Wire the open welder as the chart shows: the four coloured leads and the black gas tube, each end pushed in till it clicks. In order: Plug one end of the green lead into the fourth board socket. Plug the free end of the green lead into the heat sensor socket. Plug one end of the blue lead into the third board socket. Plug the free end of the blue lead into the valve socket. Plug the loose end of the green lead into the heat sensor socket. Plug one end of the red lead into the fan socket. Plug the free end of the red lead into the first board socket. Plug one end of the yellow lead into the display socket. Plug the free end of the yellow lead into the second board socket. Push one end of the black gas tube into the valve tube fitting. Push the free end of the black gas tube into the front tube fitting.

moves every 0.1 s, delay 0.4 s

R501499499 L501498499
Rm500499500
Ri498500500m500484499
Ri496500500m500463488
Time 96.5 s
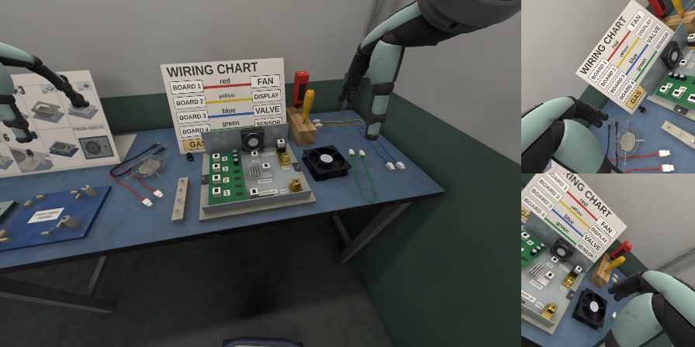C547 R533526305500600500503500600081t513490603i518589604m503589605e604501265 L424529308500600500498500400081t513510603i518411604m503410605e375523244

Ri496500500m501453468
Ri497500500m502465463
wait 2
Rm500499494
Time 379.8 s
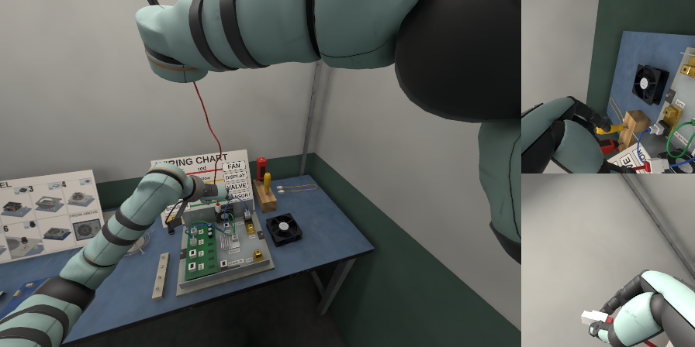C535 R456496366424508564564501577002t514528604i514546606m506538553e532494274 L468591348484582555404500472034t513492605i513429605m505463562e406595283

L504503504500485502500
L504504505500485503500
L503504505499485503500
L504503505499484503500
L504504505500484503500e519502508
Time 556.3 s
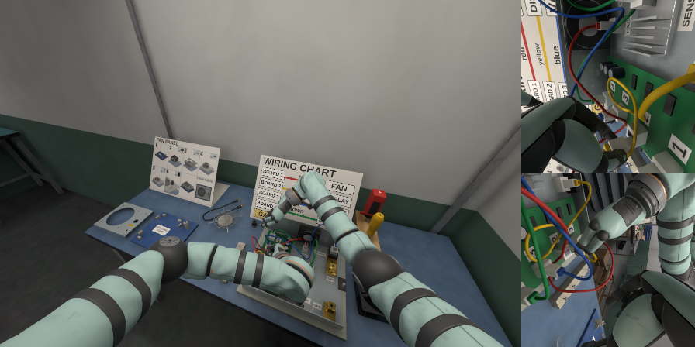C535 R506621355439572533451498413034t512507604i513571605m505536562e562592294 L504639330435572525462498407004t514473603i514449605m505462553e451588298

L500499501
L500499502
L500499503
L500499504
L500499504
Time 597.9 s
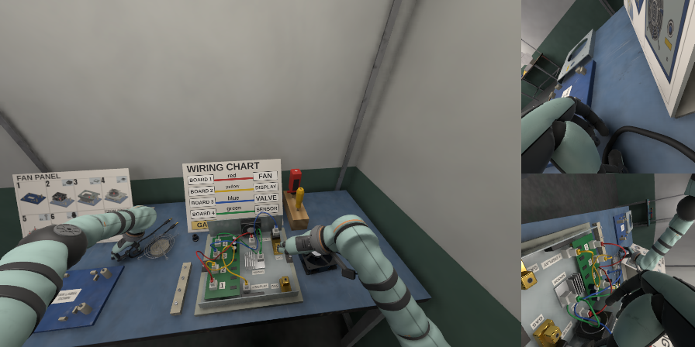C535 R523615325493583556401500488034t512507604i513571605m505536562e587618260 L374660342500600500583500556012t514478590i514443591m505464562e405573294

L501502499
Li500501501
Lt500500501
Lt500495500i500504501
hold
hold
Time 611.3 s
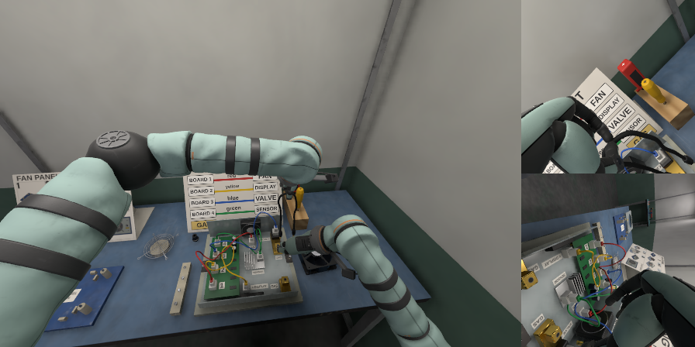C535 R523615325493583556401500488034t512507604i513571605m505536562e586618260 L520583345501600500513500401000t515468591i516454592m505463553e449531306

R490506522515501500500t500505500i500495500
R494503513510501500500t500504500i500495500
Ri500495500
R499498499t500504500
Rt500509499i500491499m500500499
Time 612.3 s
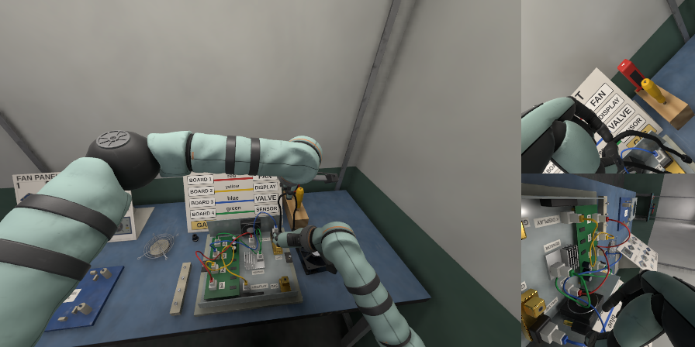C535 R518619336493567574401501489015t513520604i513558605m505536562e578623256 L520583345501600500513500401000t515468591i516454592m505463553e449531306

R498506508
R498504506
R498503504
R499502502
hold
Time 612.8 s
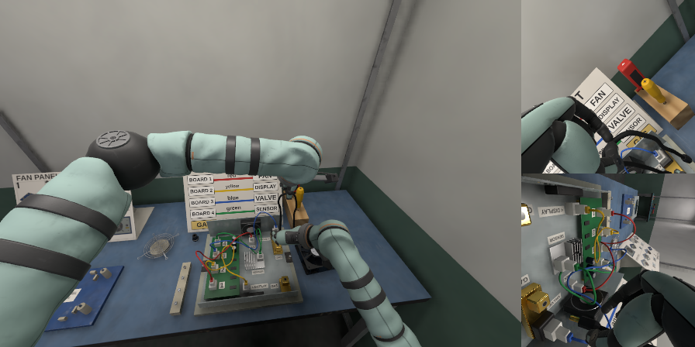C535 R518622341492566574401501488014t513520604i512558605m505536562e577622257 L520583345501600500513500401000t515468591i516454592m505463553e449531306

R499499500
Rt500502500i501497500
Rt500504500i501494500
Rt500504500
Rt500504500i500495500
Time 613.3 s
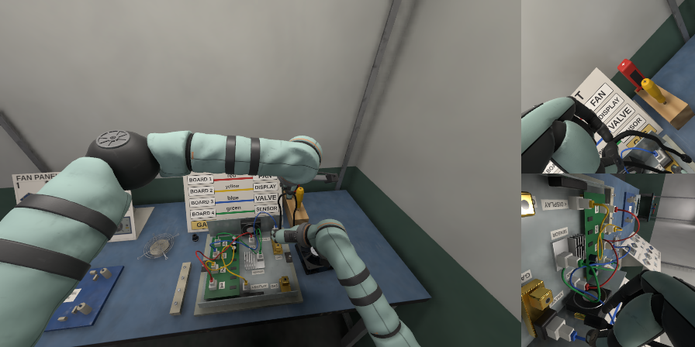C535 R517624343492566575401501488015t513520604i512558605m505536562e576622258 L520583345501600500513500401000t515468591i516454592m505463553e449531306

Rt500504500i500495500
Ri500495500
Rt500504500i501494500
Rt499500500i500496500
Rt501509497i502490496m500500499
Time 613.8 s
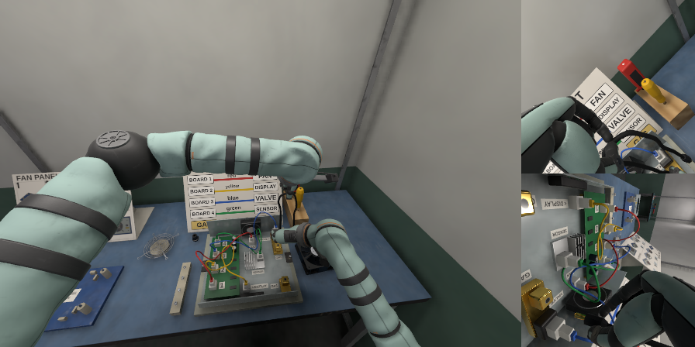C535 R517624343492566575401501488006t513525604i513551606m505536562e576622258 L520583345501600500513500401000t515468591i516454592m505463553e449531306

Rt502519493i504481491m500500497
Rt503527488i505476486
Ri505478488m500500497
Rt503526488i505478488m500500497
Rt503519493i503484493
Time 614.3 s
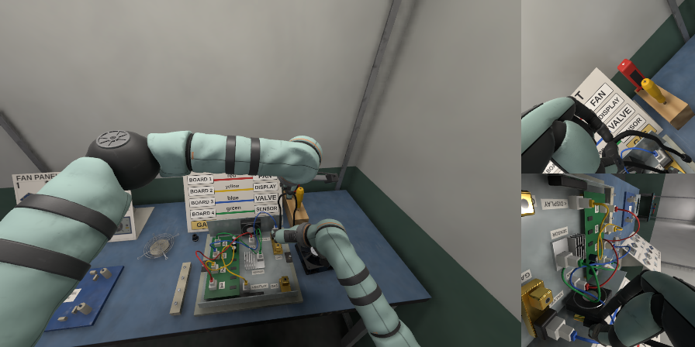C535 R517624343492566575401501488002t513527604i514546605m505536561e576622258 L520583345501600500513500401000t515468591i516454592m505463553e449531306

Rt502512497i502491497m500500497
R500500498500500501500 L499501499
R499511498499500505500m500500497 L497512498
R498521497498500508500t502511496i501488495 L496524496
R498521497498500507500 L497525497
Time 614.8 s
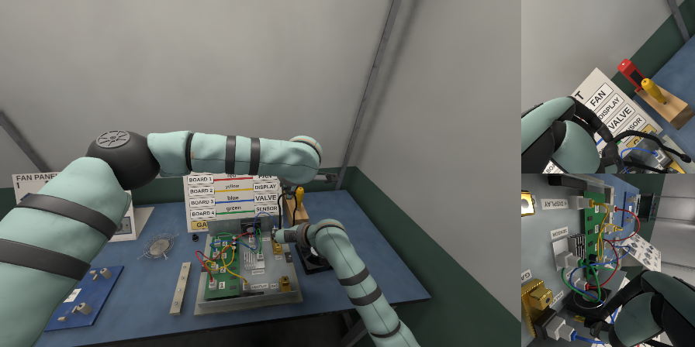C535 R517624343492566575401501488001t513528604i514546605m505536557e576622258 L520583345501600500513500401000t515468591i516454592m505463553e449531306

R499516498m500501498e495504491 L499519498
R500508499 L499510499
R499501499 L499503499
hold
hold
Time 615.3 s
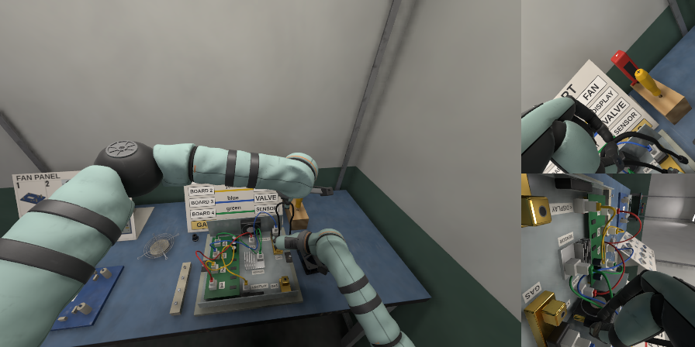C535 R517633342485567573401491488001t513528604i514546605m505537554e575625252 L519594344501600500513500401000t515468591i516454592m505463553e449537307

hold
hold
R500499500
R501499500 L500499499
R501499500 L500500499
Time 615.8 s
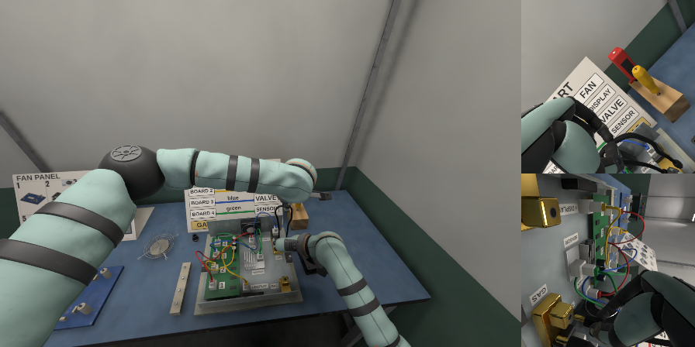C535 R516634342486567573401491488002t513528604i514546605m505538553e575625252 L519595344501600500513500401000t515468591i516454592m505463553e449538307

R501500499t502512496i502490496 L500501499
R500500499
R499500499 L499500499
R499500499 L499501499
R499500499
R500500499 L500500499
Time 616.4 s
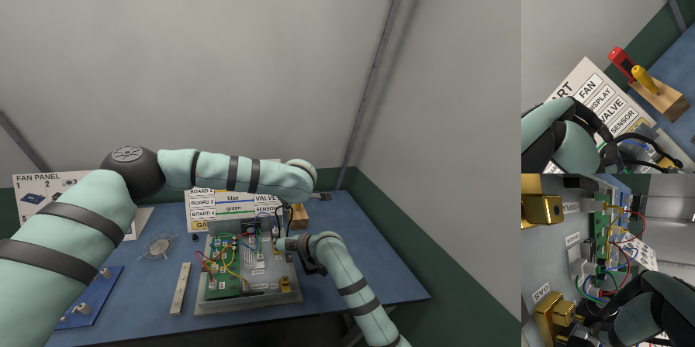C535 R517635343486567573401491488001t513528604i514546605m505538553e575625252 L519596345501600500513500401000t515468591i516454592m505463553e449538307

R500500499 L500500499
hold
hold
hold
hold
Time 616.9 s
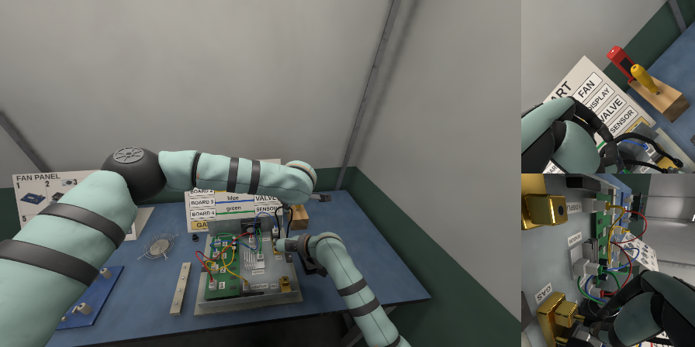C535 R517636343486567573401491488001t514528604i514547605m505538553e575625252 L519597345501600500513500401000t515468591i516454592m505463553e449539307

R500499500
hold
hold
hold
R499498499
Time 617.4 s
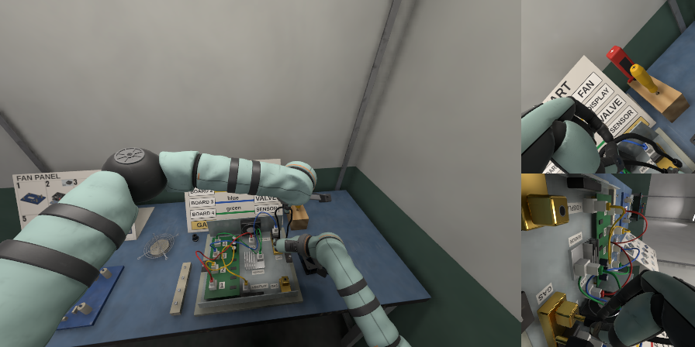C535 R517636343486567573401491488001t513528604i514547605m505538553e575625252 L519597345501600500513500401000t515468591i516454592m505463553e449539307

R499497499
hold
hold
hold
hold
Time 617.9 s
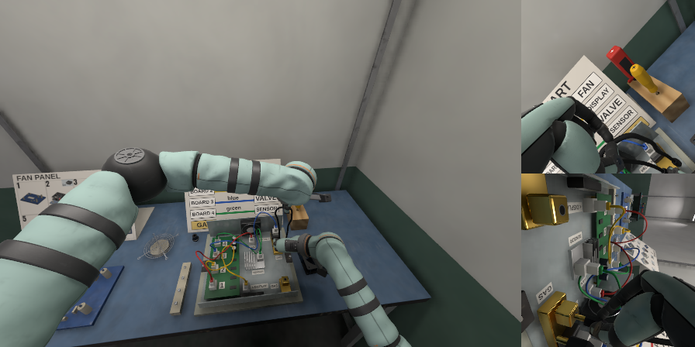C535 R517636343486567573401491488001t514528604i514547605m505538553e575625252 L519597345501600500513500401000t515468591i516454592m505463553e449539307

hold
R499498499
hold
hold
R499498498
R498498497
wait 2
R499499499
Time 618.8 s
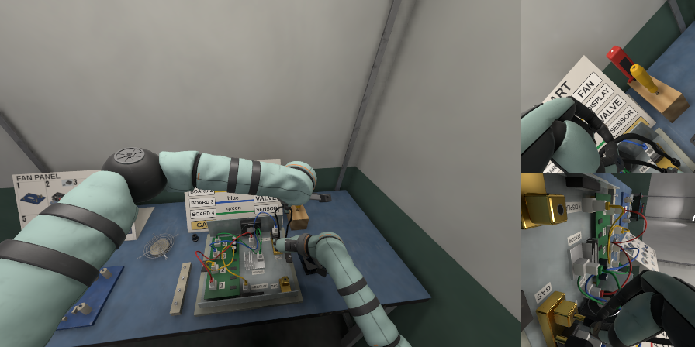C535 R517636343486567573401491488001t514528604i514547605m505538553e575625252 L519597345501600500513500401000t515468591i516454592m505463553e449539307

hold
R500499499
R500500499
hold
Rt503511496
hold
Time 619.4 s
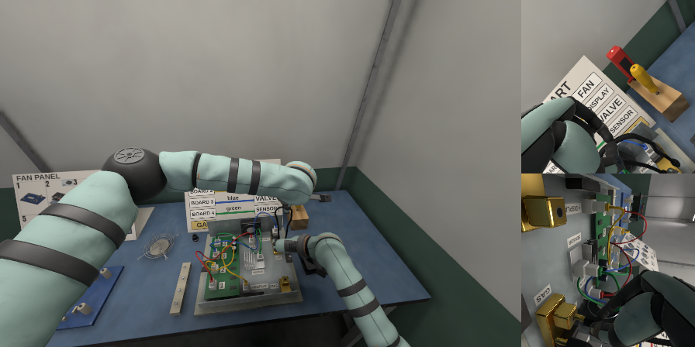C535 R517636342486567573401491488001t514528604i514547605m505538553e575625252 L519597345501600500513500401000t515468591i516454592m505463553e449539307

R499499499
hold
R499498499t503512496i502488495
R500496499t503514496i502487495
R500495499t503511497i501489496
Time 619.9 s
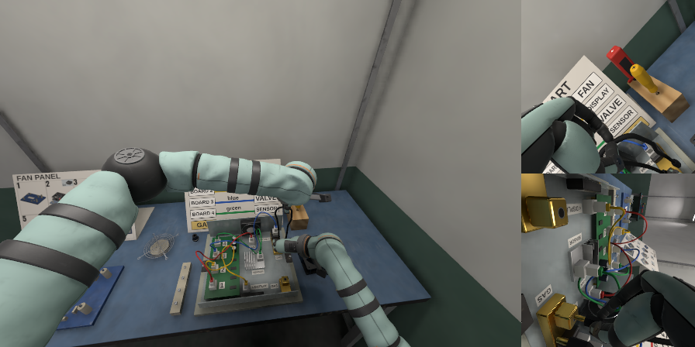C535 R517636342486567573401491488001t514529604i514547605m505538553e575625252 L519597345501600500513500401000t515468591i516454592m505463553e449539308

R499496500
Rt501511496
R499498500
R499499500
hold
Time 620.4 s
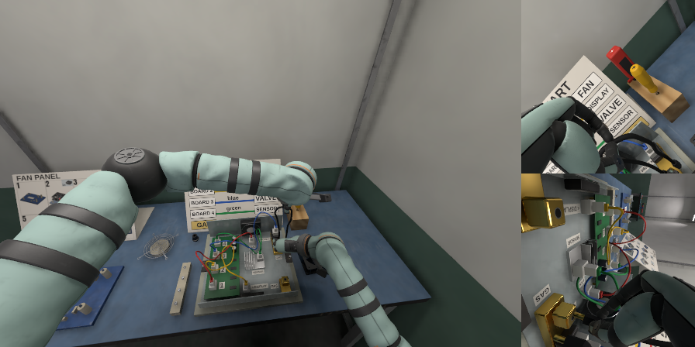C535 R517635342486567573401491488001t516529604i514547605m505537553e575625252 L519597345501600500513500401000t515468591i516454592m505463553e449539307

R500500499
hold
R500500499
hold
R499500499t499510497
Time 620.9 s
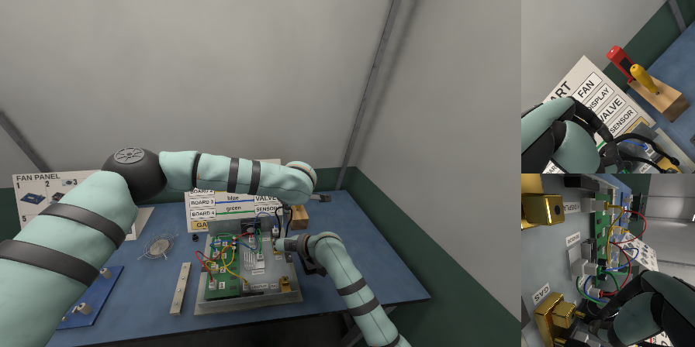C535 R517635343486567573401491488001t516529604i513547606m505537553e575625252 L519597345501600500513500401000t515468591i516454592m505463553e449539307

hold
Rt500511496i502487495
Rt501514495i503484493
Rt502517494i504482492
R500498499t502520491i504478489
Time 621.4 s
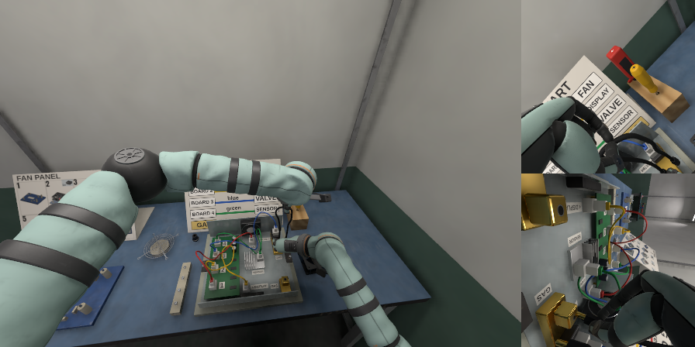C535 R517636343485567573401491488001t514529604i513547606m505537553e575625252 L519597345501600500513500401000t515468591i516454592m505463553e449539308

R499496499t502523490i505477488 L500497498
R499494499t501517493i504482491 L500495498
R499493499t500508497i502491496 L499494499
R500495499t499506498i501493497 L499494499
R500497499t498496502i499505502m500499505
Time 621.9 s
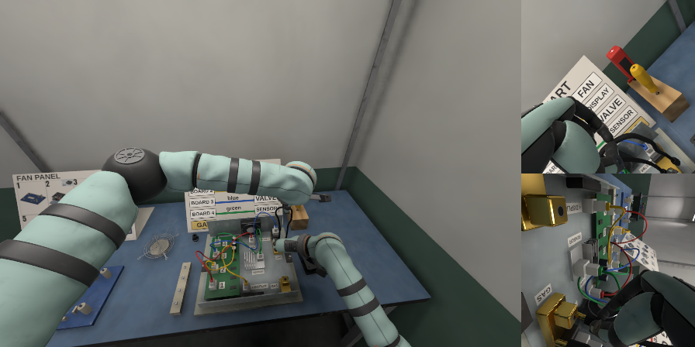C535 R517636343486567573401491488000t515531603i514544605m505537553e575625252 L519597345501600500513500401000t515468591i516454592m505463553e449539307

Rt498500502i499501502m500499510
Ri500500501
Rt499504501i500497500
R499498499t500503500
Rt501510496i502489496m500500499
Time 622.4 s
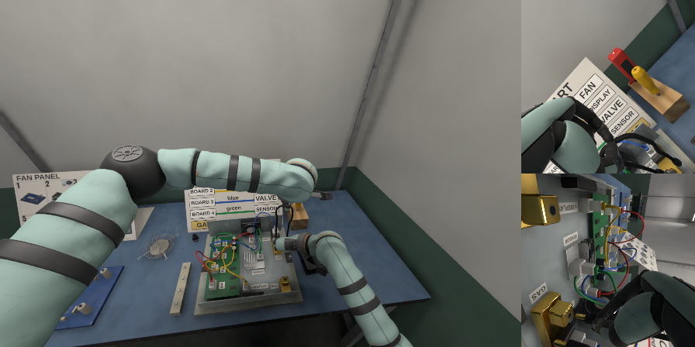C535 R517634343486567573401491488000t513532604i514545605m505536557e575625253 L519595345501600500513500401000t515468591i516454592m505463553e449538307

Rt502520491i504479490m500500497
Rt504527486i506473485
Rt504526487m500500497
Rm500500497
hold
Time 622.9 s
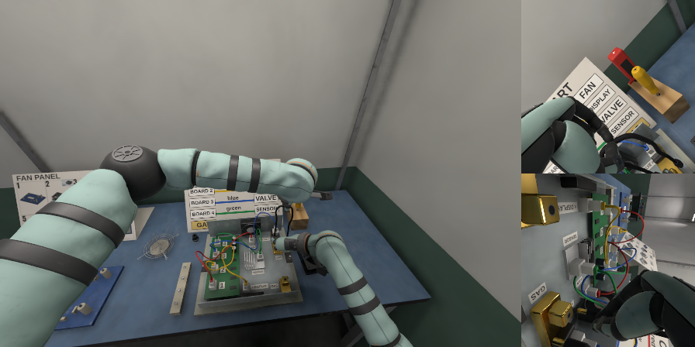C535 R517634343486567573401491488000t512535604i514542605m505536561e575625253 L519595345501600500513500401000t515468591i516454592m505463553e449538307

R499494494t505497502i499507503m500500498
R499489488t505499502i499505503
R499488487t505496502i499507503m500499500
R499490489t505494502i498509503m500499503
R499492493t505485503i497518504m500500504e497502497
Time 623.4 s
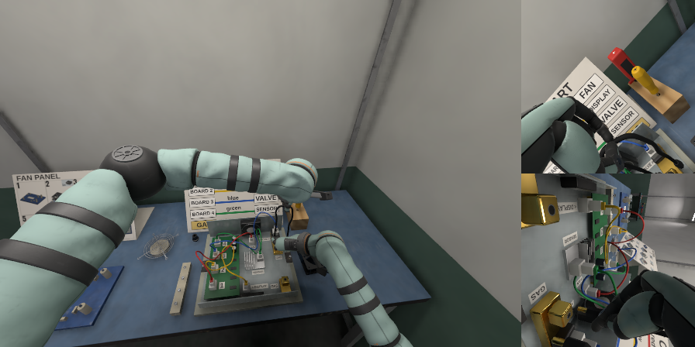C535 R516633342486567573401491488000t508545600i516530600m505537558e575625252 L519595345501600500513500401000t515468591i516454592m505463553e449538307

R499495496t505479503i497524504m500500504e496502499
Rt505475504i497529505m500500502e499500500
R499498499m500500502
Rm500500501
Rt501496500
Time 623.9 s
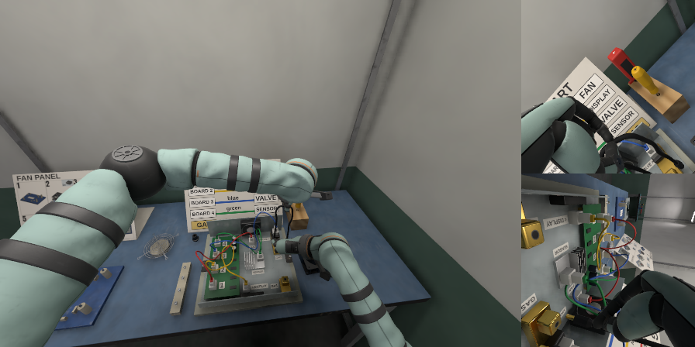C535 R516629337486567573401491488000t507538601i515538602m505536561e576625250 L519595345501600500513500401000t515468591i516454592m505463553e449538307

hold
hold
R497501501501501499500t500501500i500499500
R495505504501501497500t500502500
R493507506501500496500i500498500e501497510
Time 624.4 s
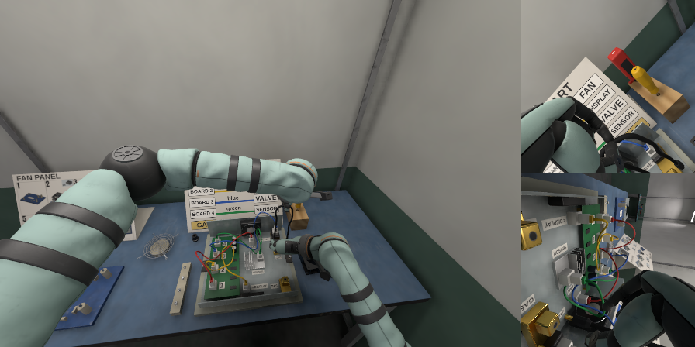C535 R516629337486567573401491488019t513517604i513562606m505536562e576625250 L519595345501600500513500401000t515468591i516454592m505463553e449538307

R492508508501500496500t500502500i500498500e506495513
R494508508501501497500t500505499i500494499m500500499e502496511
R496507507501501498500t500502500i500498500m499500500e498497507
R497505506t500505499i500495499m500500499e497498505
R499503504t500499500i500501500m500500501e497498504
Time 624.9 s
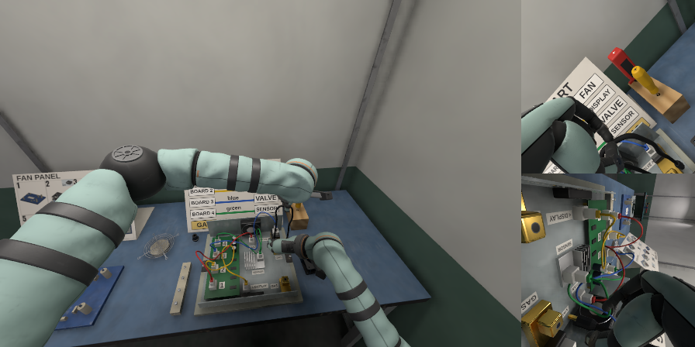C535 R514632340489567574401497489017t513519604i513560606m505536562e576624253 L519595345501600500513500401000t515468591i516454592m505463553e449538307

R499501502e498499503
Re499500502
R500499499500500499500
Rt500501500i500498500
Rt500504500i500496500
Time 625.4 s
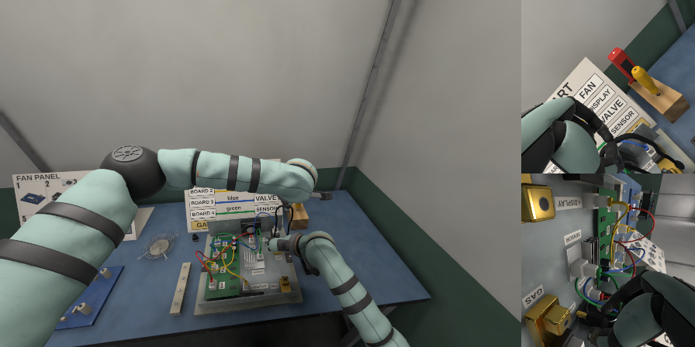C535 R513636344491566574401498490012t513522604i513557605m505536562e575624255 L519595345501600500513500401000t515468591i516454592m505463553e449538307

hold
Ri500496500
Rt500503500i500496500
Ri500496500
Rt500503500i500496500
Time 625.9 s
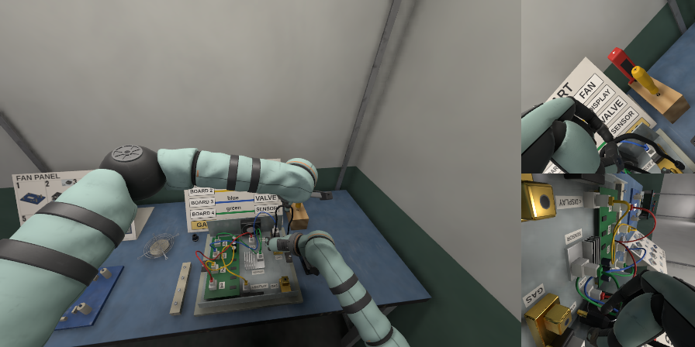C535 R513636344492566574401499490009t513524604i513555605m505536563e575624255 L519595345501600500513500401000t515468591i516454592m505463553e449538307

Rt500503500i500496500
Rt500503500i501495500
Rt500507498i501491497m500500499
Rt502517494i503483492m500500497
Rt503525489i505476487
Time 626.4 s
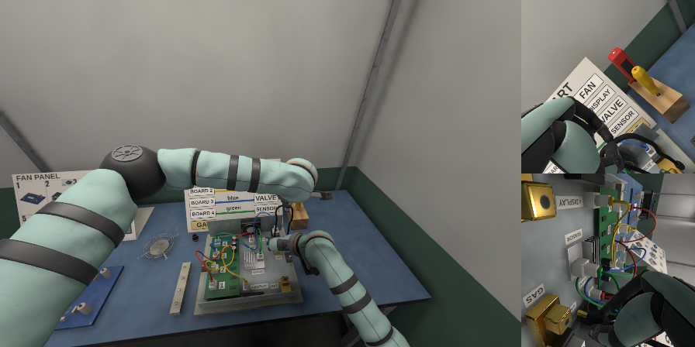C535 R513636344492566574401499490004t513527604i513550606m505536563e575624255 L519595345501600500513500401000t515468591i516454592m505463553e449538307

Ri505478488m500500497
Rt503525488i505477488m500500497
R501497499t503525489 L500497499
R502495499m500500497 L502497499
R504496499 L504498498
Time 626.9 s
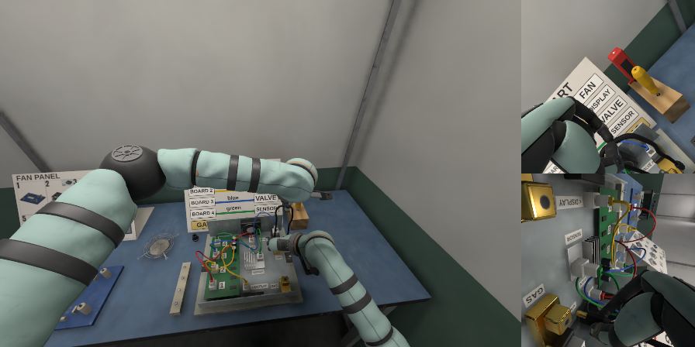C535 R513636344492566574401499490001t513528604i514547605m505537560e575624255 L519595345501600500513500401000t515468591i516454592m505463553e449538307

R507497499 L506498498
R507498499m500500498 L507499499
R506499499 L506500499
R504500499 L503501498
R501501499m500500498
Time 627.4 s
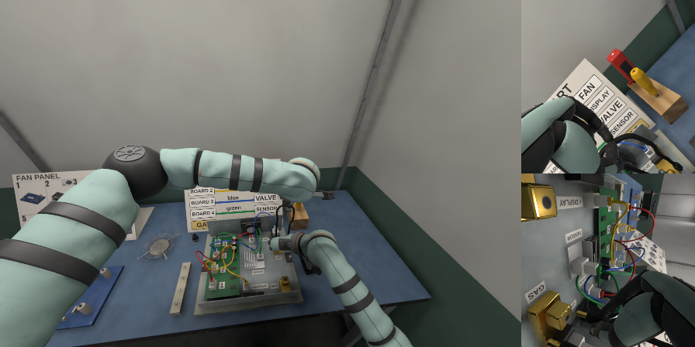C535 R515635344492566574401499490001t513529604i514547605m505537556e576623255 L521595344501600500513500401000t515468591i516454592m505463553e451538307

L499499499
L499499499
hold
R499498499
hold
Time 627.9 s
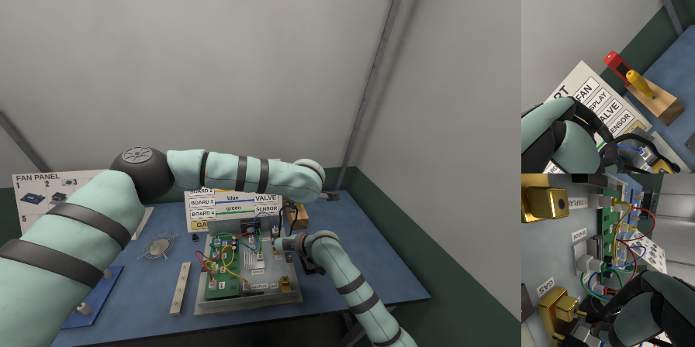C535 R517635344492566574401499490001t513529604i514547605m505537554e578623255 L523595344501600500513500401000t515468591i516454592m505463553e453538307

hold
R499499500 L499499499
L499500499
R499500499 L499500499
L499500499
R500500499 L499500499
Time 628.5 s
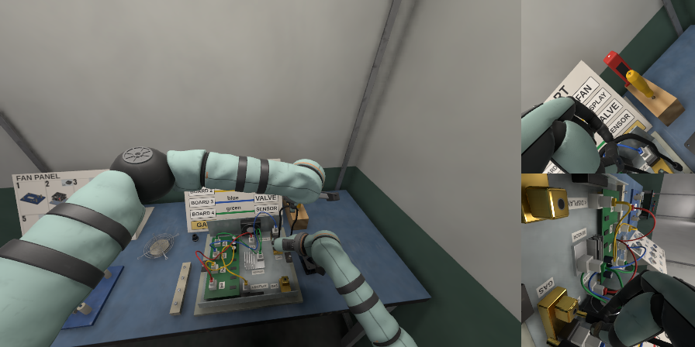C535 R517635344492566574401499490001t513529604i514547605m505537553e578623255 L523596344501600500513500401000t515468591i516454592m505463553e453539307

L499500499
R499500499 L500500499
hold
hold
hold
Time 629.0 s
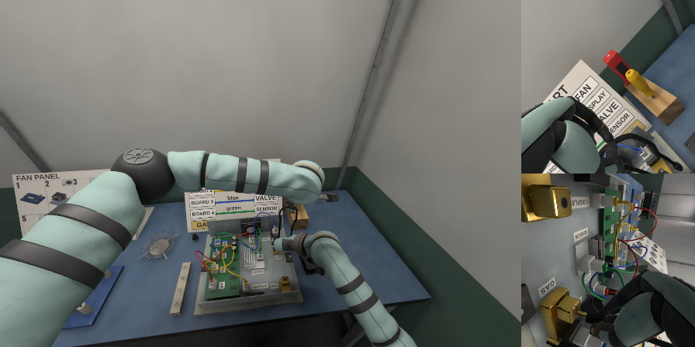C535 R517636344492566574401499490001t513529604i514547605m505537553e578623255 L523596345501600500513500401000t515468591i516454592m505463553e453539307

R500499498
hold
R499500499
hold
R500500500 L499499499
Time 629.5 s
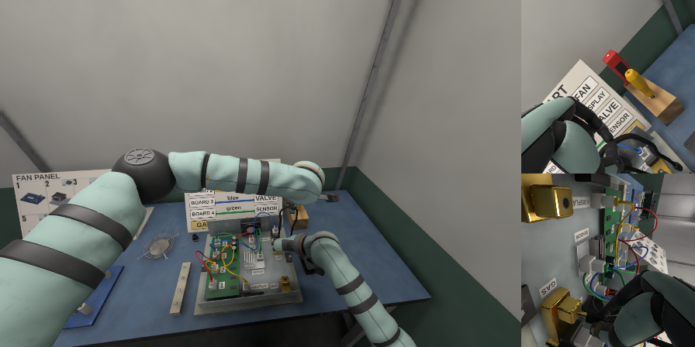C535 R517637344492566574401499490001t513529604i514547605m505537553e578623254 L523597345501600500513500401000t515468591i516454592m505463553e453539307

R500501500
hold
R500500499
hold
hold
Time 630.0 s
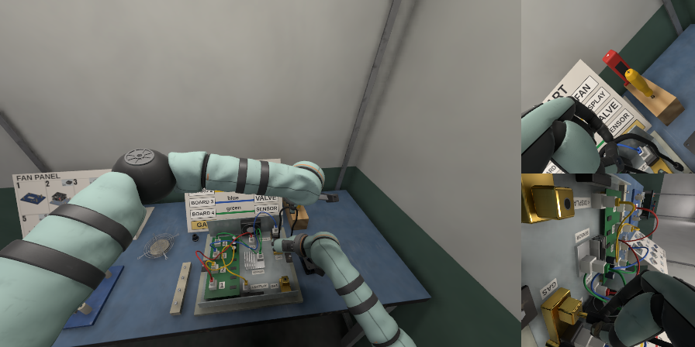C535 R517637344492566575401499490001t512529604i513547605m505537553e578623255 L523597345501600500513500401000t515468591i516454592m505463553e453539307

hold
R501501499
hold
R501502499
hold
R501503500t506525489m500501499
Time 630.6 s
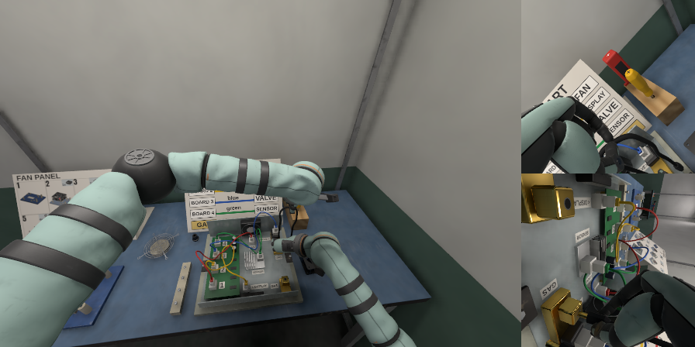C535 R517637344492566575401499490001t512529604i513547605m505537553e578623255 L523597345501600500513500401000t515468591i516454592m505463553e453539307

hold
hold
R501502499
hold
R500501499
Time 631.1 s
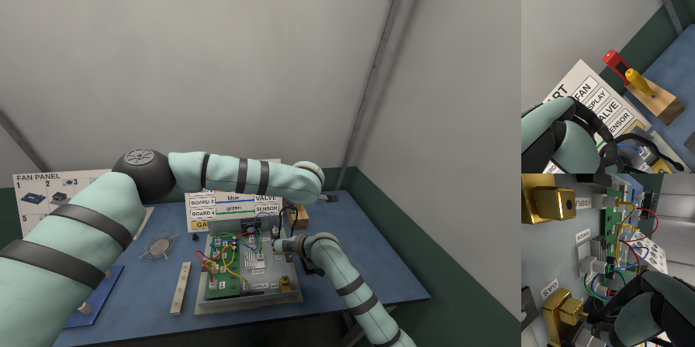C535 R517638344492566575401499490001t512529604i513548605m505537553e578623255 L523597345501600500513500401000t515468591i516454592m505463553e453540307

hold
hold
hold
R500502500 L500503499
R500503500 L500507499
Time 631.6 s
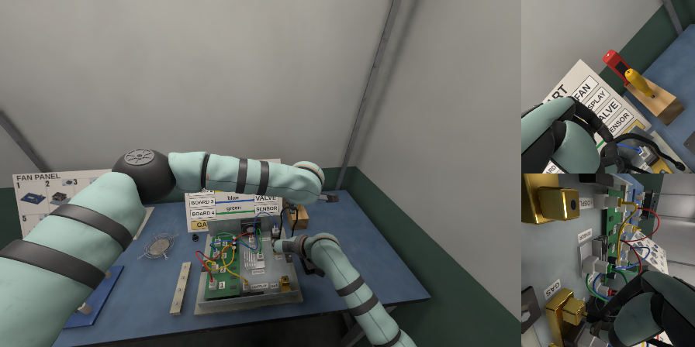C535 R517638344492566575401499490001t513529604i513548605m506538552e578623254 L523597345501600500513500401000t515468591i516454592m505463553e453539307

R500503499 L499506499
R500504499 L499504499
R500505499
R500506499
R500507499499498500500e499500500
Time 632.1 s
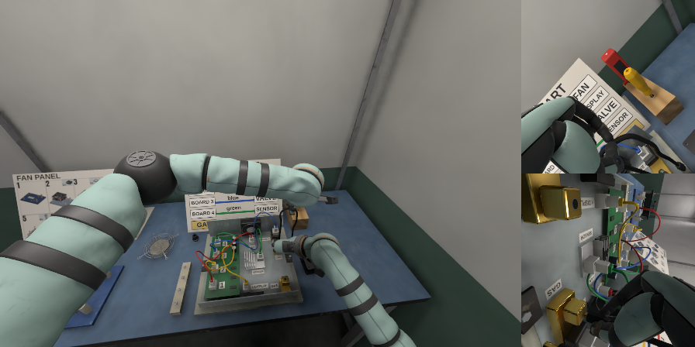C535 R517639344492566575401499490001t513529604i513548605m506538552e578623254 L523599345501600500513500401000t515468591i516454592m505463553e453541307

R500508499499495500500e502499502
R502508500500493499500
R505508500500491499500t505524490
R504509500499491499500
R501508500499493499500
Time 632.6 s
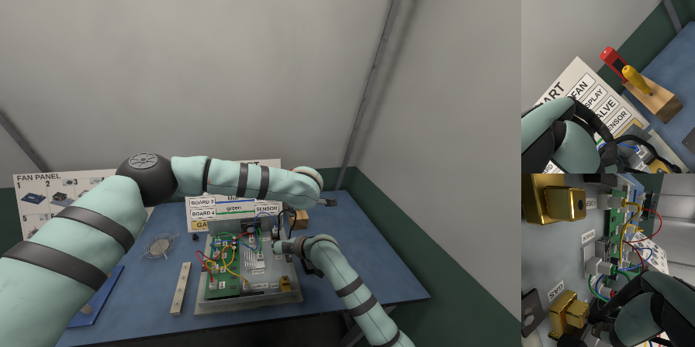C535 R516640344489566574401498487001t511529604i513548605m506538552e578623255 L523600345501600500513500401000t515468591i516454592m505463553e454542308

R500505500499500499500
R499505499499507499500
R499505499499510499500
R499504499499511499500
R500501499500507499500
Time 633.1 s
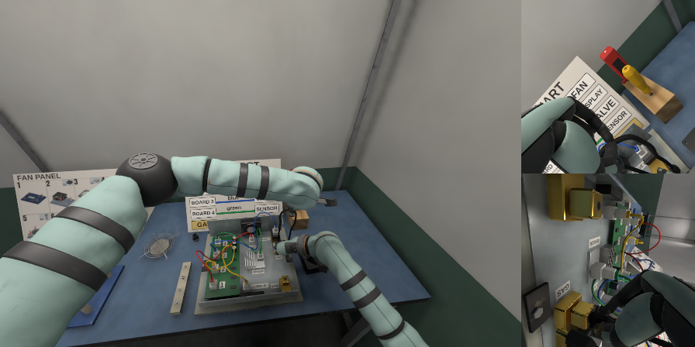C535 R517641344480566573403498475001t510530603i513549605m506538552e582621258 L523600345501600500513500401000t515468591i516454592m505463553e453542308

R501498499
R501498499
hold
R501499499
hold
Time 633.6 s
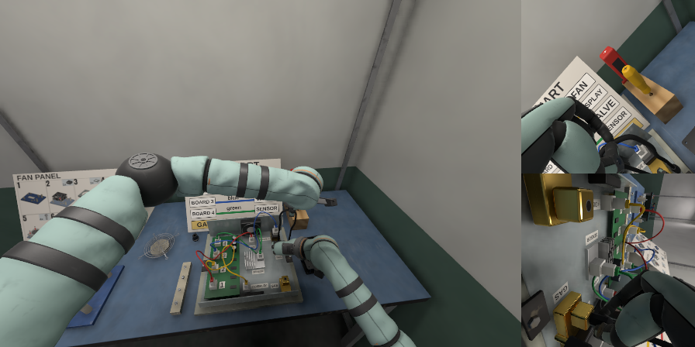C535 R517641344491566575401499489001t509529604i513548605m506538552e578624254 L523600345501600500513500401000t515468591i516454592m505463553e454541308

hold
hold
L501499499
hold
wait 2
R501498499
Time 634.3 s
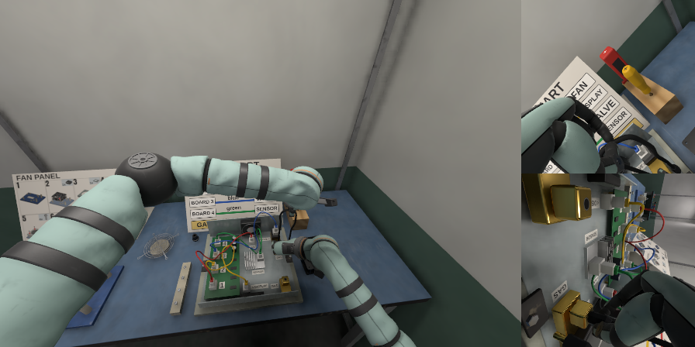C535 R517641344491566575401499489001t510530604i513548605m506538552e578623254 L523600345501600500513500401000t515468591i516454592m505463553e454541307

R501497499
R501496498
R501495498
hold
hold
R500497498 L501498497
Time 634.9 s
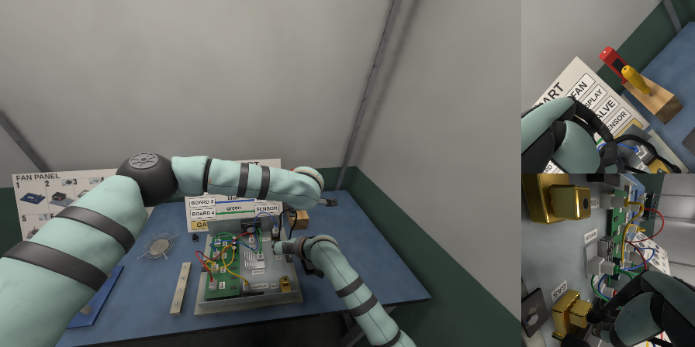C535 R517640344491566574401499489001t511530604i513548605m506538552e579623254 L524600344501600500513500401000t515468591i516454592m505463553e454541307

R500499498t501518493i503481492 L503498498
Rt500506498i501493498 L504498499
R500498497t500499500i499500500 L503498499
R501495494i498501500 L503499500
R502491491t501501500i500499500e500502495 L503499500
